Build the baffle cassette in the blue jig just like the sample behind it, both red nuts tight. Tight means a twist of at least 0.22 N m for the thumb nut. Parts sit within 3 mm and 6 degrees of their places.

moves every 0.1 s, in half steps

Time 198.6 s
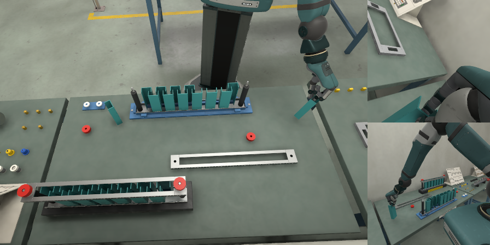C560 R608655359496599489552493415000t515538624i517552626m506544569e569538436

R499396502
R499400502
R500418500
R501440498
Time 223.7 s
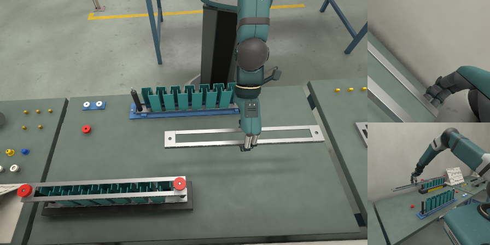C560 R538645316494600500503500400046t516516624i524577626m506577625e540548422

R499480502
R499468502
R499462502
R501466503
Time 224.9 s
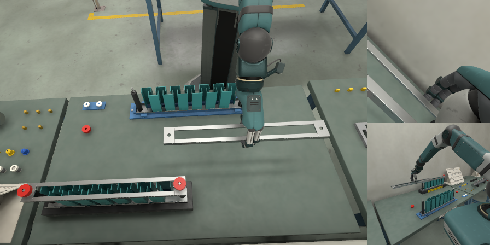C560 R538638316494600500503500400046t516516624i524577626m506577625e540545424

hold
hold
hold
B500500498
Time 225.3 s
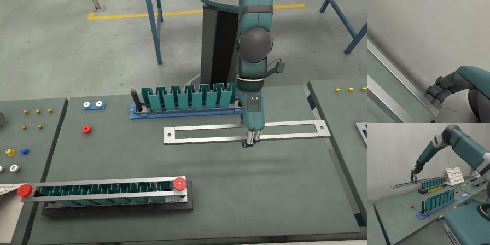C560 R538638316494600500503500400046t516516624i524577626m506577625e540545424

B500500491
B500500480
R496494500500502500500 B500500468
B500500458
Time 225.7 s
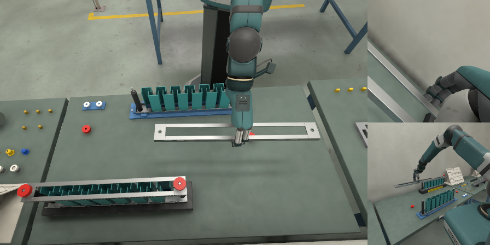C560 R529638317494600500498500400046t516516624i524577626m506577625e536545425

R497496503 B500500450
R499496502500500500500t502521496i499489498 B500500442
R499494502 B500500433
R497494501 B500500427
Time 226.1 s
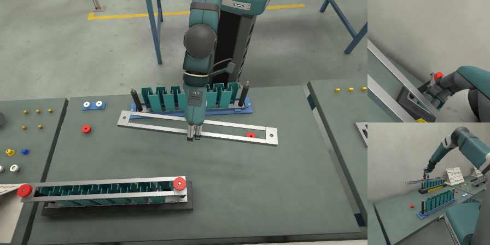C560 R498638323494600501482500402046t516516624i524577626m506577625e522545428

B500500422
B500500419
B500500416
B500500415
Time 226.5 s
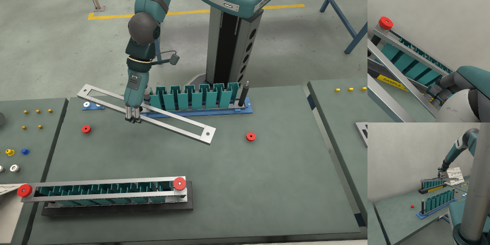C560 R462638336495600502462500407046t517515624i524577626m506577625e505545436

B500500416
B500500418
R501494503 B500500422
B500500426
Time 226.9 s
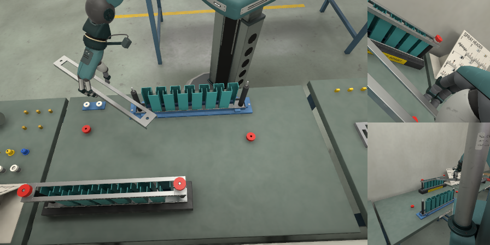C560 R420638365496600503439500421046t517515624i524577626m506577625e490545448

B500500432
B500500439
B500500448
R502494501 B500500457
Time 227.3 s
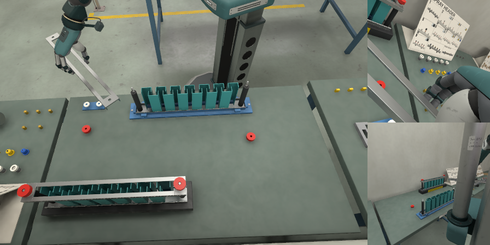C560 R397638390496600504426500433046t517515624i524577626m506577625e480545459

R503494499 B500500467
Rt500521496 B500500477
B500500488
R503496499 B505500498
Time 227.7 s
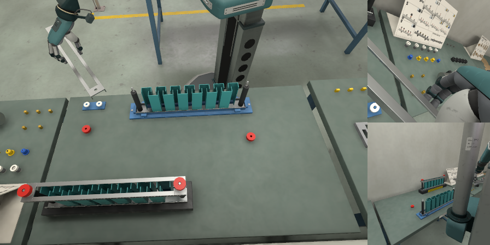C560 R389638401497600504421500438046t516515624i524577625m506577625e477545464

B517500505
B533500510
B547501514
B555501516
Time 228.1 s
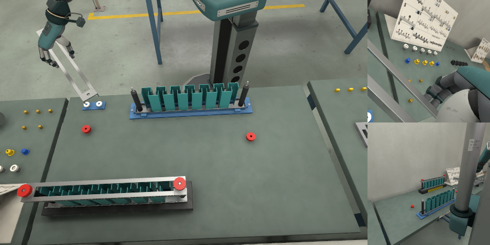C560 R383638396496600504422500437046t516515624i524577625m506577625e467545458

B557501516
B553501514
B543500512
B529500507
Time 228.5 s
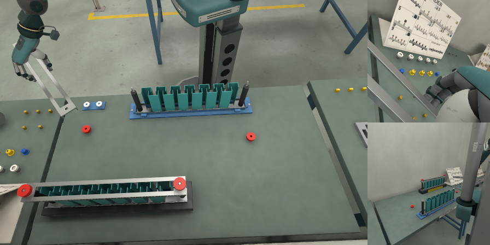C560 R365639380496600504426500433046t516515624i524577625m506577625e448545448

hold
hold
hold
hold
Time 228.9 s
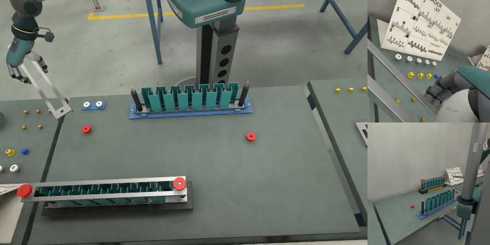C560 R363638378496600504426500433046t516515624i524577625m506577625e446545447

hold
hold
hold
R523496501500498500500
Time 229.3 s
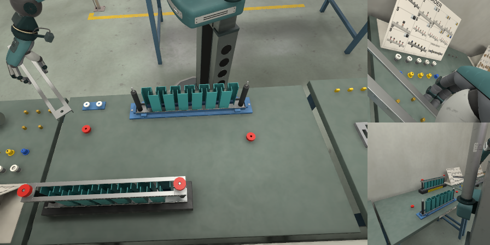C560 R363638378496600504426500433046t516515624i524577625m506577625e446545447

R548500501500494500500
R576500500500492500500
R593500500500490500500
R605502499501488498500
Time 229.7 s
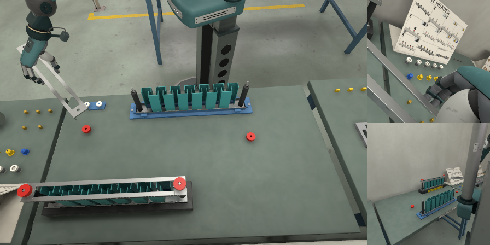C560 R377639378496600504430499429046t516515624i524577625m506577625e452538448

R609504498501486498500
R612504497501486498500
R614504496501484498500
R614504496501484498500
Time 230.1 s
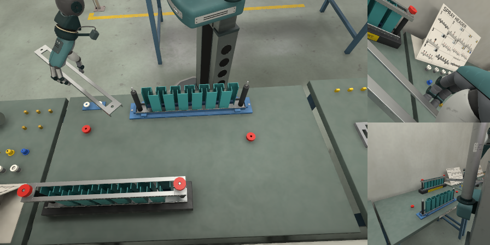C560 R399641378496600504437500422046t516515624i524577625m506577625e462530449

R614504496501484498500
R614504498501482498500
R614504498500482500500
R614504496501480498500
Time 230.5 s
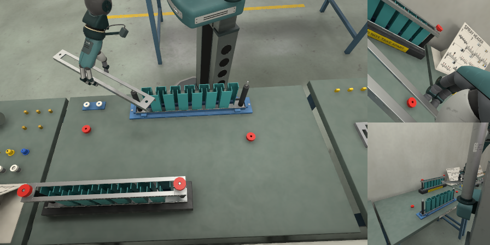C560 R422643378495600503447500415046t516515624i524577625m506577625e472525451

R614504496501480498500
R615504494501480498500
R614504496501478498500
R616504497501476498500
